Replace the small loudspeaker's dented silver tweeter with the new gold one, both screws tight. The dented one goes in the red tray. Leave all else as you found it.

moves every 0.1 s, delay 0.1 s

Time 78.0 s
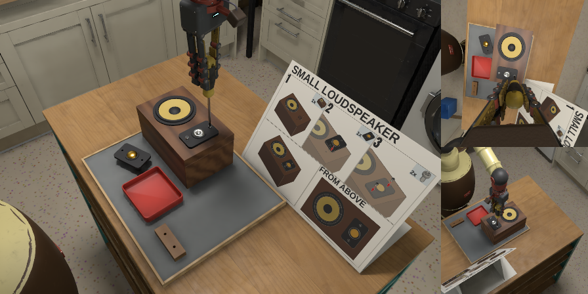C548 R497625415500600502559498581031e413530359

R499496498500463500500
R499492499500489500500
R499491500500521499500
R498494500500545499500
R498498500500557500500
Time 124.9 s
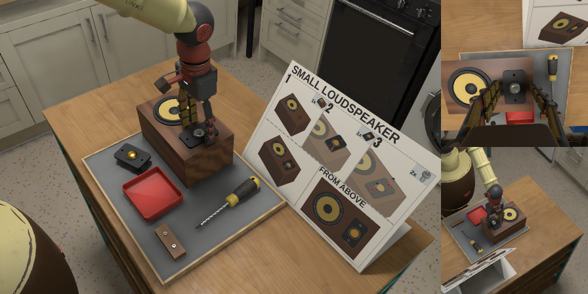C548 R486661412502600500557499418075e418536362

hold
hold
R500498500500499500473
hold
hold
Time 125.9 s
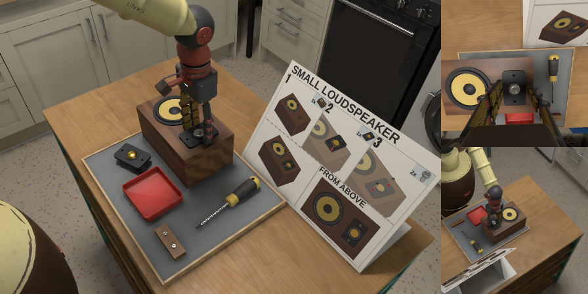C548 R486662412502600500557499418056e418537362

hold
hold
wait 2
R499496499
R499493498
R499487498
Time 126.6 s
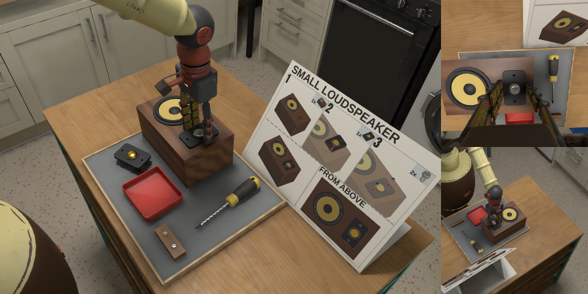C548 R486662412502600500557499418055e418537362

R499481498
R499481499
R498483499
R494480495
R487478489
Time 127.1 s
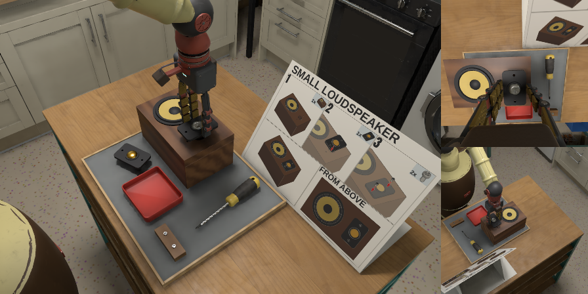C548 R485654411502600500557499418055e415534360

R472483476
R458492464
R451498459499499500500
R454502461
R464517469499499501500
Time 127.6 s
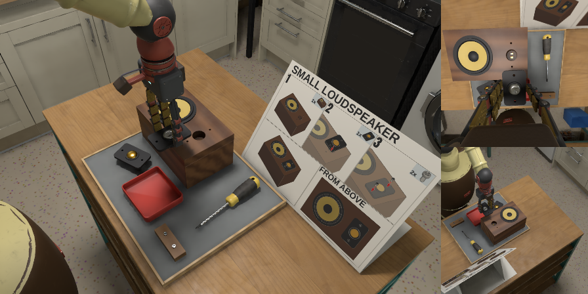C548 R468650396503600500558498419055e400526349

R473534476
R482548483499499501500
R488551486
R492542491500499500500
R496529496
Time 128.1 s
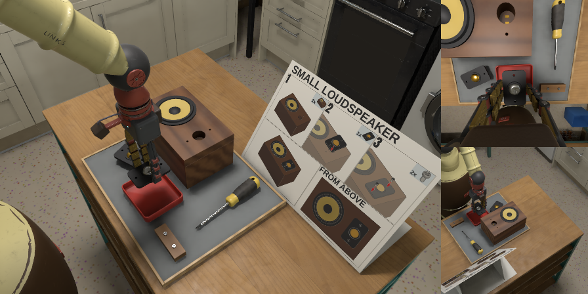C548 R457671386502600499559498419055e399528347

R498513499
R499504499
hold
hold
hold
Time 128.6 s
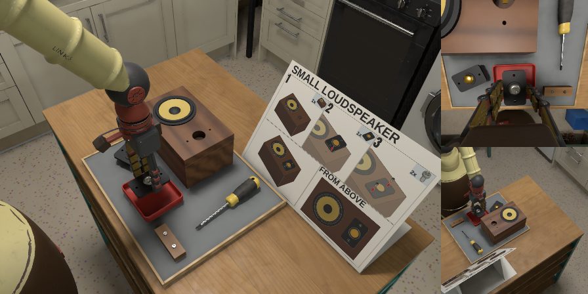C548 R456676386502600499559498420055e402531350

hold
hold
R500498499
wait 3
R499506499
R499513499
R499515499
R500512499
